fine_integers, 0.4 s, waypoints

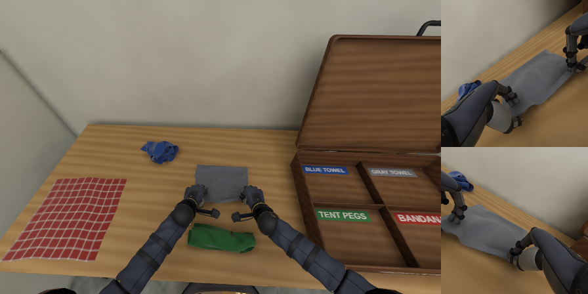R 461 -96 26, 27 22 -94, 96 0 28, 0, tips 15 42 125, 23 47 125, 7 52 126, -10 43 56, -22 42 51. L 456 75 28, 16 -12 -98, -98 8 -17, 23, tips 15 -28 124, 23 -66 125, 6 -66 125, -10 -41 66, -22 -39 59. Base. Head 0 50. Camera 127 0 771, 64 0 -77, 0 -100 0
46104,-9624,2636,21227,21936,5425,0,1468,4150,12516,2264,4745,12474,665,5198,12636,-1005,4325,5584,-2194,4150,5067,45596,7510,2760,-20871,22750,-3029,2297,1514,-2830,12415,2350,-6613,12521,610,-6641,12511,-989,-4073,6591,-2159,-3860,5939,0,0,0,4,8724

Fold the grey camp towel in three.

46074,-9634,2682,21229,21936,5426,0,1641,5697,11975,2164,4276,12292,554,4502,12245,-1024,4292,5550,-2143,4109,5131,45733,7616,1738,-20879,22760,-3055,2395,1534,-2704,12425,2352,-6604,12522,612,-6633,12514,-1003,-4076,6529,-2147,-3935,5881,86,1,-1,4,8752
